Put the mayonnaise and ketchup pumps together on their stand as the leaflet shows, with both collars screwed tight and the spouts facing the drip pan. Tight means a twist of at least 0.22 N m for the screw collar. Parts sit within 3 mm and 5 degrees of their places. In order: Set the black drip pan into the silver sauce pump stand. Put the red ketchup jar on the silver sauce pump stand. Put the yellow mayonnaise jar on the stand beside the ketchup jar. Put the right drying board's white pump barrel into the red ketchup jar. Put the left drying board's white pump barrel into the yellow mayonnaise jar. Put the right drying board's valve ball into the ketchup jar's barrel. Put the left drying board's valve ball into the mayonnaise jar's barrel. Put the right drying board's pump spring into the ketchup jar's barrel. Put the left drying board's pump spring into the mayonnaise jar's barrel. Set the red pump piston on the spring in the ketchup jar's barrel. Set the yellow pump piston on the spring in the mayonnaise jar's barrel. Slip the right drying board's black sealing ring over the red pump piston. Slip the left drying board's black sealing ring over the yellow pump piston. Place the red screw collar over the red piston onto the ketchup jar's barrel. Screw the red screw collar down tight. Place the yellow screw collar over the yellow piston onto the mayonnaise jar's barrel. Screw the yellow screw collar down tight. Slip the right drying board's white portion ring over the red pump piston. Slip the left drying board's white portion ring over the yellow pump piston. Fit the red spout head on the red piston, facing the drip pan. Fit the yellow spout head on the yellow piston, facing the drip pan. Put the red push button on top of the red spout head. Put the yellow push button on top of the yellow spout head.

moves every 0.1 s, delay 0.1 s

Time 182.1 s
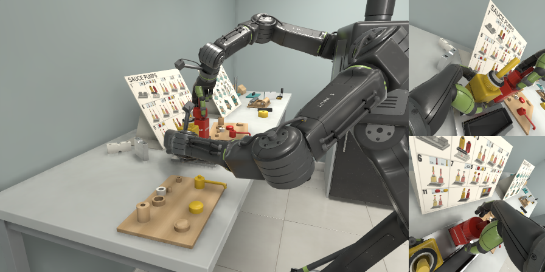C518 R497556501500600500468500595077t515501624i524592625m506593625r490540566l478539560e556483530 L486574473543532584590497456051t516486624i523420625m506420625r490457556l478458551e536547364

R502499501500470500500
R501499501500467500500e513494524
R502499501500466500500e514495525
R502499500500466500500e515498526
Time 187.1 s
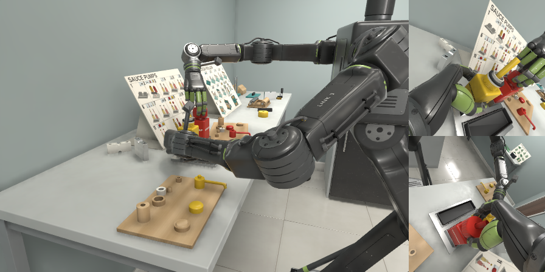C518 R496556501500600500510500401047t515516624i524578625m506578625r490542557l478541552e561506547 L486574473542533584590497456051t515486624i523420625m507419626r490457556l478458551e536546364

R502499500500518500500
R502499501500518500500
R502499501500519500500
R502499500500519501500e511494513
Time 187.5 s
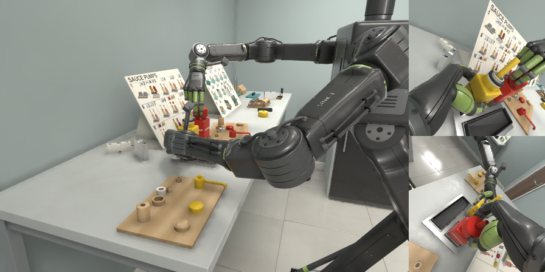C518 R496556502501600500483500401047t515516624i524578625m506578625r490542556l478542551e567505554 L486574473543533584590497456051t515486624i523420625m507419626r490457556l478458551e536546364

R502499500500519501500e511493512
R502499500499519500500e509494510
R502499500499519500500e508493508 Lt501479496i500510499
R501499500500518500500
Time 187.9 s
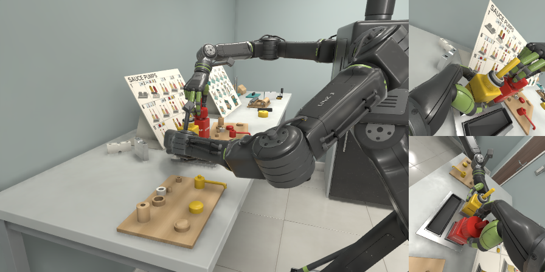C518 R497556502500600499459500409047t515516624i524578625m506578625r490542556l478542551e570503558 L487574473543533584590497456051t515486624i523420625m507419626r490457556l478458551e536546364

R502499500500518500500
R502500500500519500500
R501500500500519500500t503516498r499501499
R501500500501519500500
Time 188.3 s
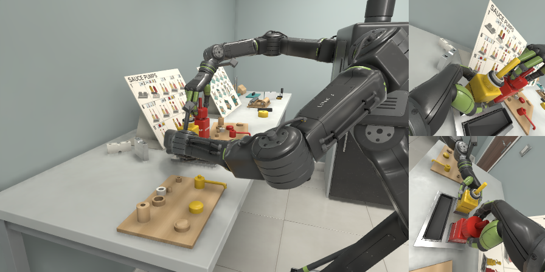C518 R496557502500600500433500425047t515516624i524578625m506578625r490542556l478542551e574497561 L487574473543533584590496456051t515486624i524420625m507419626r490457556l478458551e536547364

R501500499500519500500
R502500499500519500500e500483497
R502500499500519500500e500482496
R502500499500518500500e498484495
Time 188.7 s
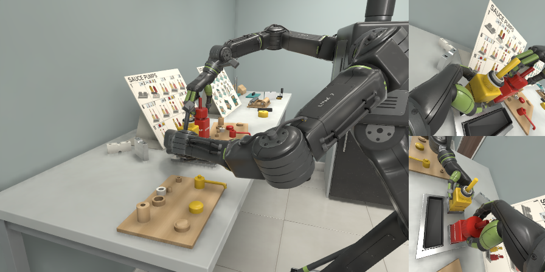C518 R497557502500600500415500447047t515516625i524578625m506578625r490543556l478542551e575490561 L487574473543533584590496456051t515485624i524420625m507419626r490457556l478458551e536546364

R502500499500519500500
R502500499500519500500
R501500500500514500500
R501500500500507500500
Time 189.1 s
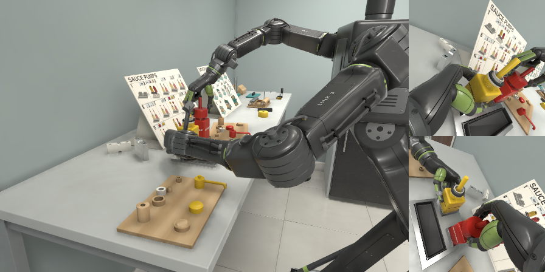C518 R497557502500600500405500469047t515516625i524578625m506578625r490543556l478542551e574485559 L487574473543532584590496456051t515485624i524420625m507419626r490457556l478458551e536546365

hold
hold
R502500499500508500500
R502500499500515500500
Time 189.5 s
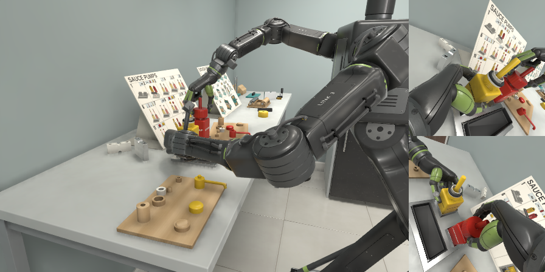C518 R497557502500600500403500475047t515516625i524578625m506578625r490543556l478542551e574485558 L487574473543533584590496456051t515485624i524420625m507419626r490457556l478458551e536546364

R501500499500518500500e493494490
R501499499500519500500
R502499499500519500500t504516497
R502499499500519500500
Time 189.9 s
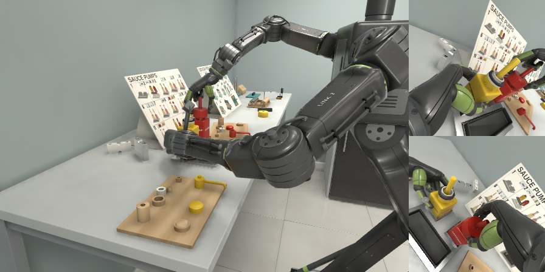C518 R497557502500600500400500499047t515516625i524578625m506578625r490543556l478542551e572483556 L487574473543533584590496456051t515485624i524420625m507419626r490457556l478458551e536546364

R501500499500519500500
R501500499500519500500
R502500499500519500500
R502500499500519499500e489497484
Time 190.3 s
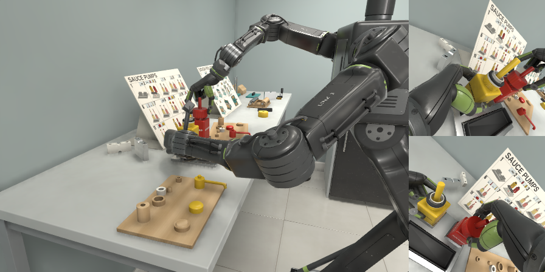C518 R497557502499600500405499530047t516516624i524579625m506578625r490543556l478542551e568482551 L487574473543533584590496456051t515485624i524420625m507419626r490457556l478458551e536546364

R501500499500519499500
R501500499501519500500
R501500499500519500500
R502500499500519499500 Lt502480496
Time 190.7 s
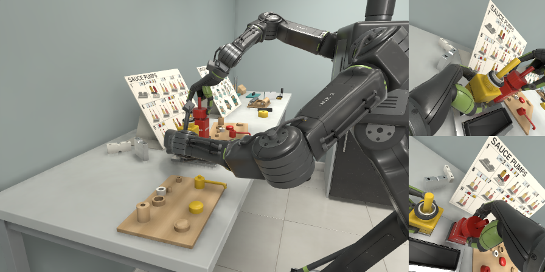C518 R497557501499600500416499555047t516516624i524578625m506578625r490543556l478542551e564481544 L487574473543533584590496456051t515485624i524420625m507419626r490457556l478458551e536546364

R502500500500519499500
R501500499500519500500
R501500499500519500500t502515498i498490499e490501483
R502500499500519499500e491501483
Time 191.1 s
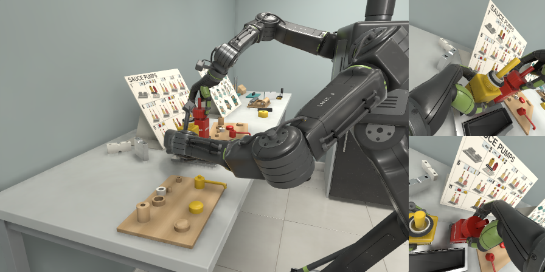C518 R497557501499600500435499576047t516516624i524578625m506578625r490543556l478542551e560482538 L487574473542533584590497456051t515486624i524420625m507419626r490457556l478458551e536546364

R502500500500519499500e491503484
R502500500500519500500
R501500499500519500500
R501500499499518500500
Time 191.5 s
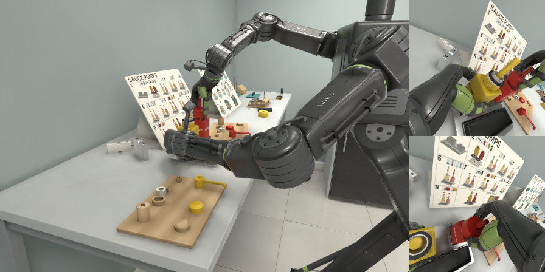C518 R497557501499600501456499590047t516516624i523578625m506578625r490543556l478542551e557483533 L486574473542533584590497456051t515486624i524420625m507419626r490457556l478458551e536546364

R501500499499516499500
R501500500500513499500
R501500500500510500500
R501500500499507500500t501515498i499491499
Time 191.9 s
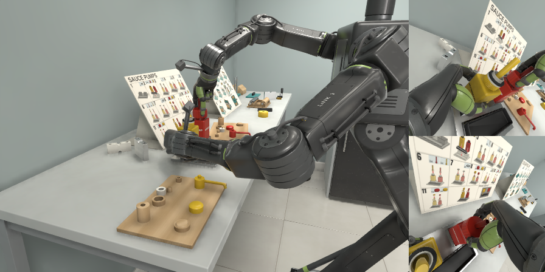C518 R497557501500600501476499597047t516516624i523578625m506578625r490543556l478542551e555485528 L486574473542533584590497456051t515486624i524420625m507419626r490457556l478458551e536546364

R501500500499504500500
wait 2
Rt502512498i499493499m500496499
Rt501504500i500498500m500499500
R500499500t500499500i500501500m500501500
R500499500500499500500t500497500i500503500m500503500
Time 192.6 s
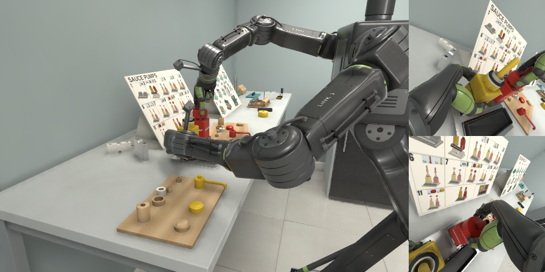C518 R497557501500600500482499598048t515516624i523579625m506578625r490543556l478542551e554486527 L486574473542533584590497456051t515486624i524420625m507419626r490457556l478458551e536546364

R500500500500495500500t500495500i500505500m500505500
R501499501500490500500t501484500i500515500m500515500r500498504l501498503
R501498501500484500500t500487500i500512500m500516500r500499504l500499503e506493510
R502498501500478500500t500491500m500509500r500498507l501498505e508492514
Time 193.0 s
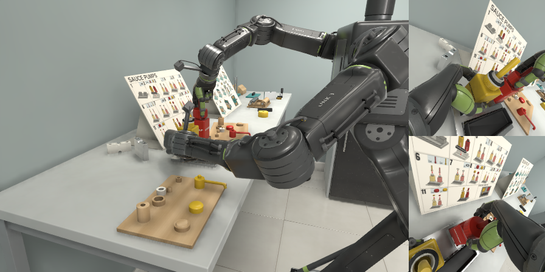C518 R497557501500600501472499596069t515505625i524589626m506589625r490542557l478541552e555484530 L486574473543532584590496456051t515486624i524420625m507419626r490457556l478458551e536546364

R502499501500472500500t500498500i500501500m500501500l500499503e510493519
R501499501499468500500r500500504e512495524
R501499501499466500500r500500502l500500502e514496526
R501498501500465500500r500500502
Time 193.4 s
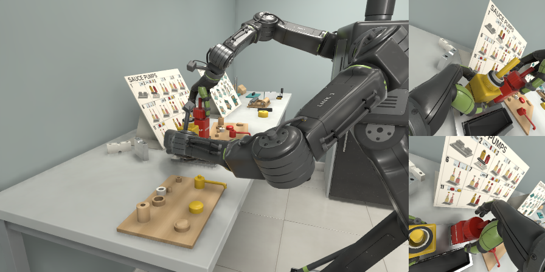C518 R497557501500600500434500575078t515500625i524593626m506593625r490541563l478540556e560482539 L486574473542533584590497456051t515486624i524420625m507419626r490457556l478458551e536546364

R502498501500465500500r500500502
R502499500499466500500r500500502l500500502
R502499500499466500500e517503524
R502499500500466501500e516502521
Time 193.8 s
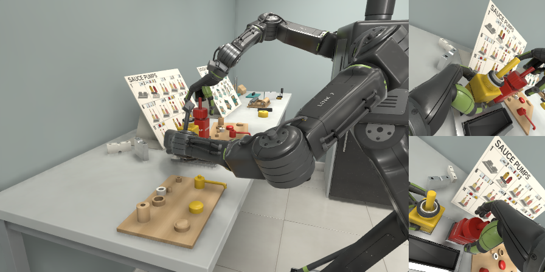C518 R497557501500600500405500533078t515500625i524593626m506593625r490541566l478540558e568482550 L486574473542533584590497456051t515486624i524420625m507419626r490457556l478458551e536546364

R501498501500466501500l501499501e515504519
R501499501500466500500e513507517 Lt503479497m499513497
R501499501499466500500e510508514
R501498500499465500500
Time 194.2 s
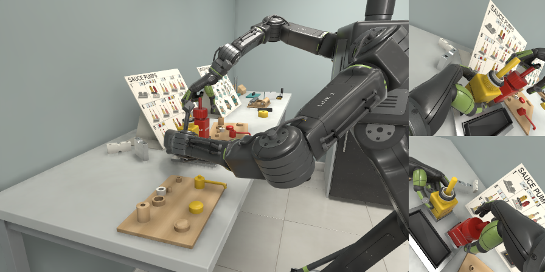C518 R497557501500600500402500483078t515500625i524593626m506593625r490541566l479539560e573484557 L486574473542533584590497456051t515486624i524420625m506419626r490457556l478458551e536546364

R501498500500466500500
R501500500500468501500e501530509
R501499500500467501500e499536507
R502500501500466500500
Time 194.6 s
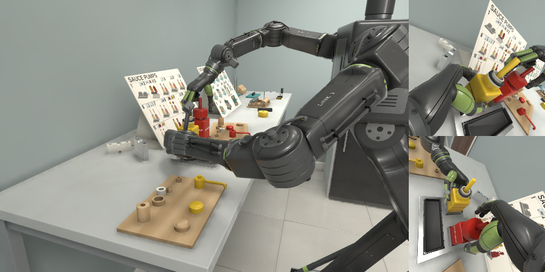C518 R496557501500600500421500438078t515500625i524593626m506593625r490541566l479539560e575494561 L486574473542533584590497456051t516486624i524420625m506420626r490457556l478458551e536547364

R502499500500465500500
R502499500500464500500
R501499500500464500500
R501500499500465500500e479511478
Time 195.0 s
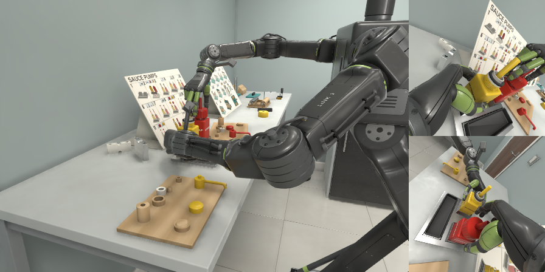C518 R496557501500600500462500407078t515500625i524593626m506593625r490541566l479539560e569504557 L486574473542533584590497456051t516486624i524420625m506420626r490457556l478458551e536546364

R502500499500465500500
R502498500500466501500
R502499500500469501500
R502499500501474500500t500502500i500498500m500496500
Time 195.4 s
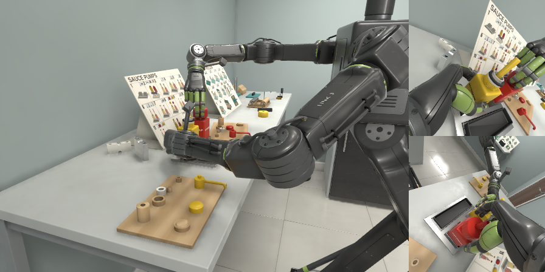C518 R497557501500600499512499401078t515500625i524593626m506593625r490541566l479539560e561507546 L486574473543533584590497456051t516486624i524420625m506420626r490457556l478458551e536546364

R502500500501480500500t500504500i500496500m500495500
R501499500500486500500t500507500i500493500m500495500
R501499501500492500500t500504500i500496500m500495500
R500499501t500504500i500496500m500495500
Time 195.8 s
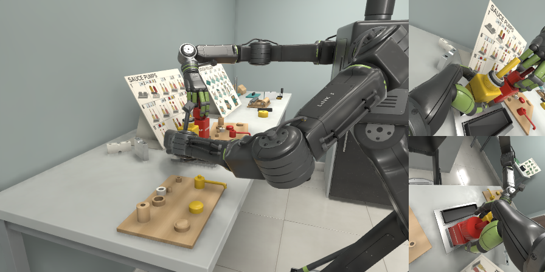C518 R496557501500600499537499407070t515504625i524589626m506589625r490541566l479539560e557507539 L486574473543533584590497456051t516486624i524420625m506420626r490457556l478458551e536546364

Rt500503500i500496500 Lt501479496
Rt500503500i500497500
Rt500501500i500500499m500499500
Rt500506500i500498500m500496500r500500499l500501499
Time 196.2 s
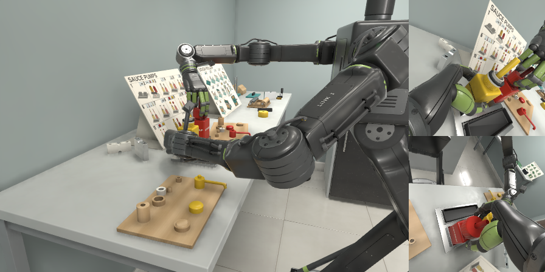C518 R496557501500600499539499408060t515509625i524584625m506584625r490541566l479539560e556507538 L486574473542533585590497456051t515486624i524420625m506420626r490457556l478458551e536546364

Rt500507500i500492500m500492500r500499500l500501500
Rt500511500i500488500m500488500
Rt500511500i500488500m500490500
Rt500500499i500499500m501500500l500499500
Rt501506499i499499500m500499499r500501499l500500499
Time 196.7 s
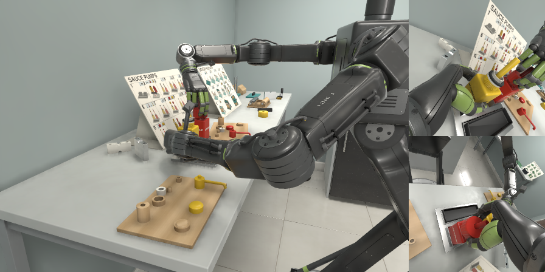C518 R496557501500600499539499408047t515514625i524577626m506575626r490540566l479540560e556507538 L486574473542533585590497456051t515486624i524420625m506420626r490457556l478458551e536546364

Rt501512498i499496499m500496498r500500497l500500497
Rt501515498i499493499m500493498
Rr500500497
Rt501515498i499491499m500492498r500500497l501501498
Rl501501498
Rr500500497l501501498
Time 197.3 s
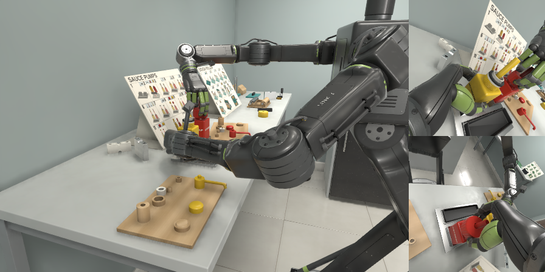C518 R496557501500600499539499408046t515516624i524577626m506576625r490540561l479540555e556507538 L486574473542533584590497456051t515486624i524420625m506420626r490457556l478458551e536546364

Rr500500497l500500498
R502499501500502500500
R502499501500505500500r500501497l500500498
R502499501500508500500
R502499501500511500500e506497511
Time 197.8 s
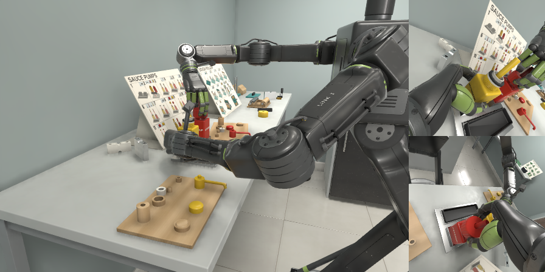C518 R496557501500600499534499406046t515516624i524577626m506576625r490540558l479540553e557507540 L486574473542533585590497456051t515486624i524420625m506420626r490457556l478458551e536546364

R501499501500514501500t502515498r500501499l500501499
R502499501500517501500
R502499501500519500500
R502499501500519500500r500501499l500501499
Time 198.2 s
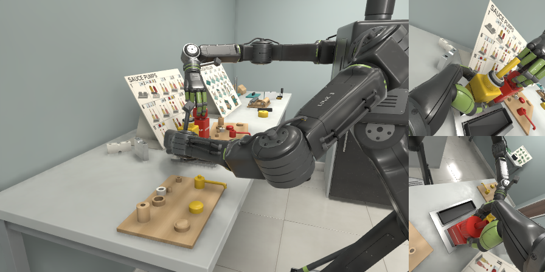C518 R496557501500600500513500401046t515515624i524577626m506576625r490541557l478541552e562506548 L486574473542533585590497456051t515486624i524420625m506420626r490457556l478458551e536546364

R502499501500519500500
R502499501500519500500
R502499501500519500500e510495514
R502499501500518501500e510493512
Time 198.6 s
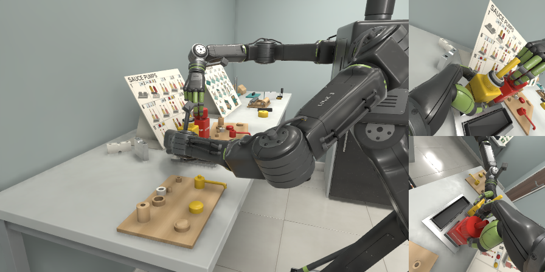C518 R496557502500600500485500401046t515515624i524577626m506576625r490542556l478542551e567505554 L486574473542533584590497456051t515486624i524420625m506420626r490457556l478458551e536546364

R502499500500518501500e510493511
R502499500500519500500
R502499500500519500500
R502499500500519500500
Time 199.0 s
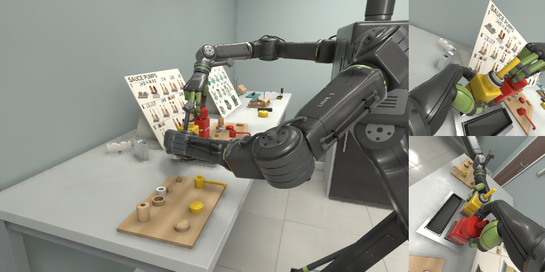C518 R496557502500600500458500409046t515515624i524577626m506576625r490542556l478542551e571502559 L486574473542533584590497456051t515486624i524420625m506420626r490457556l478458551e536546364

R502499500500519500500
R502499500500519500500
R502499500500519500500t503515498r499501500e504485502
R502499500500519500500e503483500
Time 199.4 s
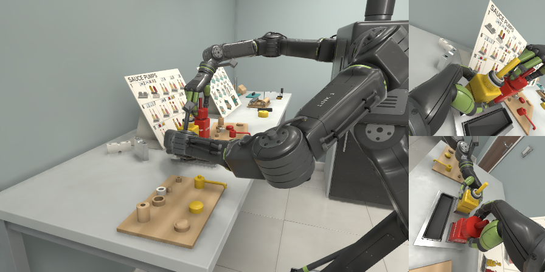C518 R496557502500600500435500424046t515515624i524577626m506576625r490542556l478542551e574497561 L486574473542533584590497456051t515486624i524420625m506420626r490457556l478458551e536546364

R502499500500519500500e502484499
R502499500500518500500e500485497
R502499500500519500500
R502500500500519500500
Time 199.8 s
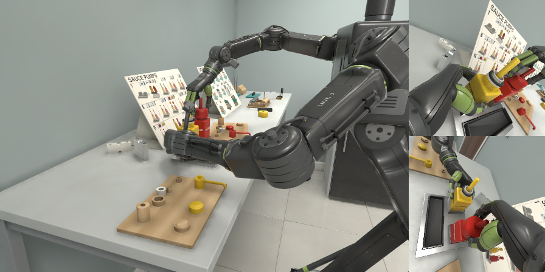C518 R496557502500600500417500445046t516515624i524577626m506575625r489543556l478542551e575490561 L486574473542533584590497456051t515486624i524420625m506420626r490457556l478458551e536546364

R502499499500519500500
R502499499500518500500
R501499499500513500500
R501499500
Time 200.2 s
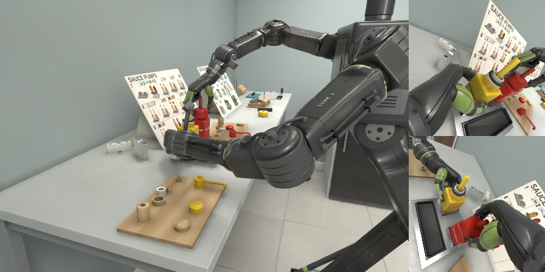C518 R497557502500600500405500469046t516515624i524577626m506575625r489543556l478542551e575486559 L486574473543533584590497456051t515486624i524420625m506420626r490457556l478458551e536546364

hold
hold
R502500499500508500500
R502500499500516500500e494494492
